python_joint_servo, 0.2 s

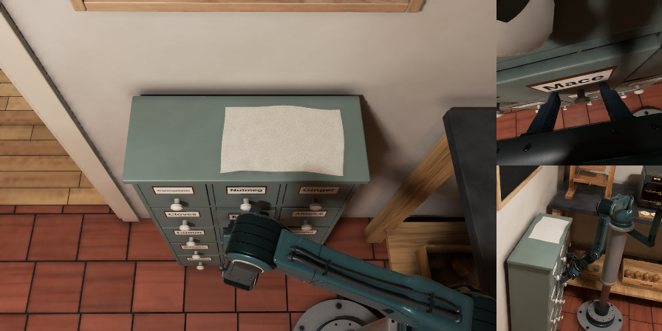R joints -27 71 110 37 -12 77, 448 47 678, 43 -43 -79, -71 -71 0, 60. Camera 206 302 1792, 29 -31 -91, -71 -70 1
arm.servo_j([-0.478, 1.239, 1.924, 0.639, -0.202, 1.337])
arm.gripper.move(0.060)

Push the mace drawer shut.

arm.servo_j([-0.471, 1.240, 1.921, 0.639, -0.205, 1.329])
